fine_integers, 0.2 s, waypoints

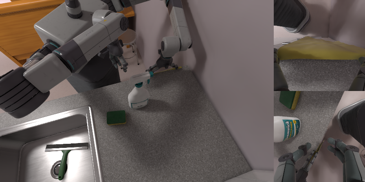R 380 -74 1041, 24 -9 -97, -91 33 -26, 43, tips 0 -30 146, 12 29 147, -12 29 147. L 557 87 907, -4 3 -100, 74 68 -1, 126, tips 0 102 125, 12 -103 128, -12 -103 128. Camera 663 -423 1602, -23 41 -88, 88 47 -1
37976,-7374,104126,-17129,24321,-3207,4279,0,-3042,14571,1152,2949,14717,-1151,2945,14716,55735,8708,90659,-12451,-28304,-93,12610,0,10173,12549,1151,-10312,12817,-1151,-10317,12787

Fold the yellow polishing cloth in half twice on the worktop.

37979,-7370,104124,-17128,24323,-3202,4236,0,-3068,14565,1152,2998,14715,-1152,2994,14715,55690,8739,90436,-12393,-28270,2,12610,0,10166,12518,1152,-10281,12846,-1151,-10192,12869
